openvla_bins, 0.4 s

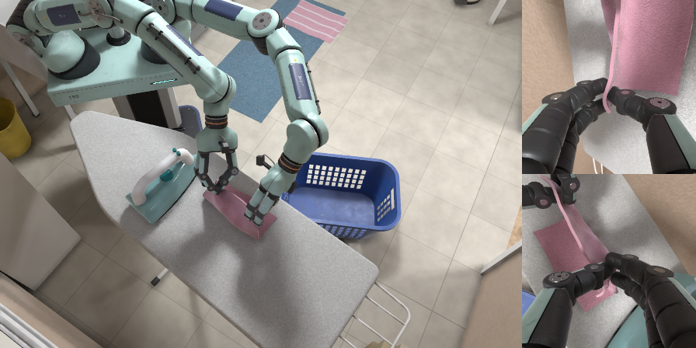R -123 32 1182, -3 91 42, -95 11 -30, 0, tips 0 -5 176, 15 4 177, -15 13 178. L -9 116 1144, -44 76 48, 48 -25 84, 0, tips 0 8 177, 15 -8 179, -15 -7 178. Camera 2030, 1 -52 -86

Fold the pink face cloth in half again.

129 127 136 129 125 126 0 128 128 128 128 128 128 128 128 128 130 128 136 128 127 126 1 128 128 128 128 128 128 128 128 128
